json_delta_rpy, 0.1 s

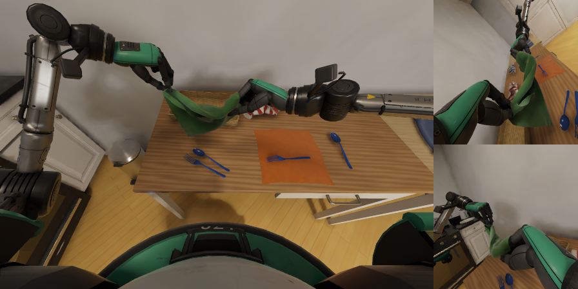R 387 -37 1119, -17 81 -56, 91 34 23, 0, tips 13 42 124, 24 50 126, 3 44 124, -10 43 56, -22 42 51. L 473 142 1132, 22 -27 -94, -23 92 -31, 0, tips 17 -39 125, 24 -50 126, 8 -47 125, -10 -43 56, -22 -42 51. Base. Head 0 52. Camera 95 0 1375, 58 0 -82, 0 -100 0

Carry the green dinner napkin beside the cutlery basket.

{"right": {"position": {"x": 5.6, "y": 1.1, "z": -0.2}, "rotation": {"roll": -0.4, "pitch": -2.5, "yaw": -1.1}}, "left": {"position": {"x": 3.2, "y": 0.7, "z": -0.2}}}
